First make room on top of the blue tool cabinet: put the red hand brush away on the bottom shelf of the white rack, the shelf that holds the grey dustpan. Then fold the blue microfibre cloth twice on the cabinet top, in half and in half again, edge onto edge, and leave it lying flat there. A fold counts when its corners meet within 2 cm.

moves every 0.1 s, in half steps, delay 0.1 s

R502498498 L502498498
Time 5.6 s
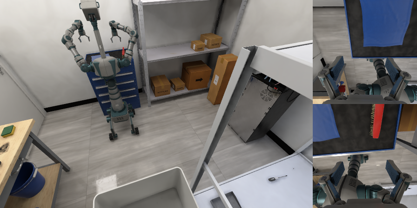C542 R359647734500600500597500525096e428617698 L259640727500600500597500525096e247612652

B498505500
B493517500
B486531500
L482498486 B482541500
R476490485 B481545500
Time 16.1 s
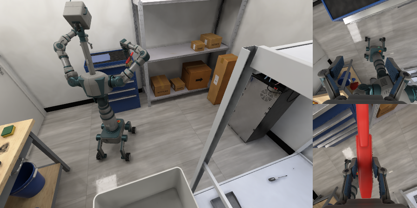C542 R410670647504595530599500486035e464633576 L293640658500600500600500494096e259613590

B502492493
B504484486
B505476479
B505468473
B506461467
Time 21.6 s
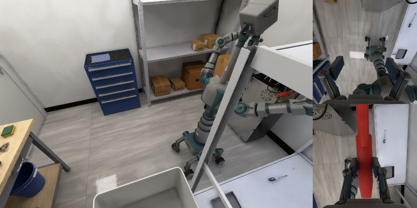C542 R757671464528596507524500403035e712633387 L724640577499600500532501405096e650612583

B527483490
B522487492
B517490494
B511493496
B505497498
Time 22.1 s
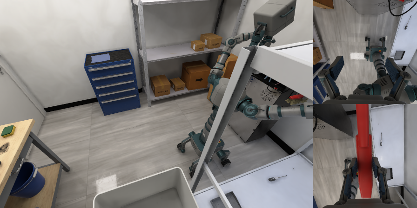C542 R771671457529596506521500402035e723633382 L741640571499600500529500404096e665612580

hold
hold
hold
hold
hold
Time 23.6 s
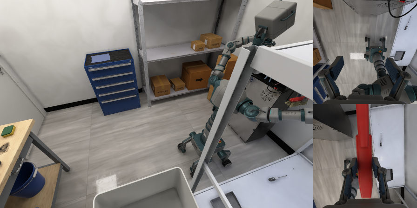C542 R772679457528596506521500402035e731650381 L743649571499600500529500404096e672628588

R496546500e535580506 L496548500e525570525
R496538500e529572507 L496540498e518554512
R498538500e529570509 L496540498e513548509
R498540500e529570509 L496540500e513546507
R498540500e529570509 L498542500e513546507
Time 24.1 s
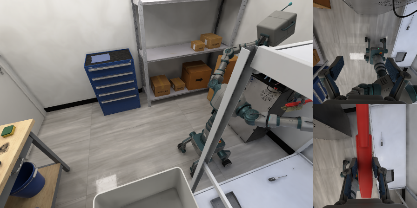C542 R772692457528596506521500402035e739670382 L743662571499600500529500404096e675643594

R496540500e529570511 L496542500e513546507
R496538500e530570513 L496538500e513544507
R496534500e530568513 L496536498e513542505
R496534500e530570515 L494536499e511542507
R496530498e532568516 L492530499e509540505
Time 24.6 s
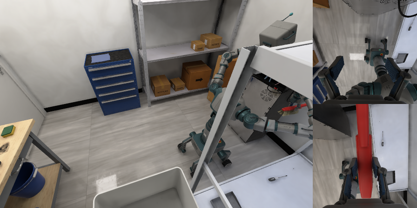C542 R772704457528596506521500402035e746689384 L743674571499600500528500404096e675655596

R494516499500500498500e528556519 L492518499e510534499
Re518530512 L492502497502500498500e508518497
R494494501
L492494499
hold
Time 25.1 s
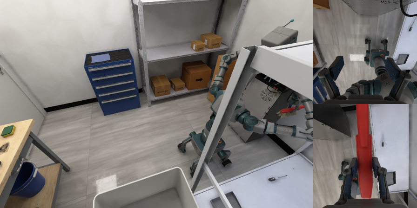C542 R771706457529596506521500402035e749696386 L741675570500600501528500404096e675659597

hold
R500512496500502500500e495504491
R497524492500506500500e494510485
R496544486500510498500e491522477
R500564482500512500500
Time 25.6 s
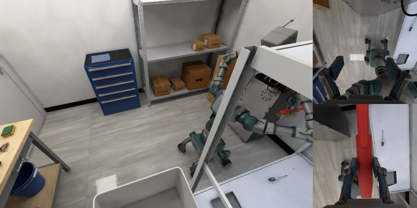C542 R771712455530595504516500401035e748698382 L742676571500600500528500404096e675659597

R499586476500514500500
R499596472502518500500
R497600472500518500500
R499600472500518500500
R499600472500518500500
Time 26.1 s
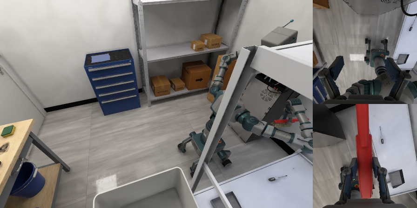C542 R772740448530595500500500400035e742711372 L742676570500600500528500404096e675659597

R497600472500518500500e474534469
R496598470500518500500
R496596466500520500500
R495596460500520500500
R493594457500520500500
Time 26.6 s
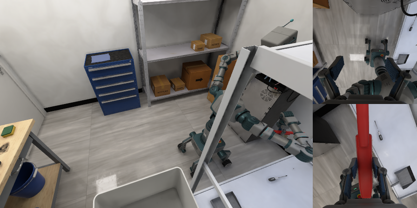C542 R772769439529596494482500402035e734721364 L742676570500600500528500404096e675659597

R493592455500520500500
R492592453500520500500
R492592451500520500500
R492592451500520498500
R492590451500520498500
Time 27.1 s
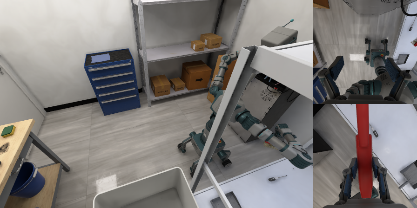C542 R770796425527596489463500407035e726727358 L742676570500600500528500404096e675659597

R490590451500520500500
R488588447500520500500
R484586446500522498500
R479584444500522498500e494508497
R477584440500522500500
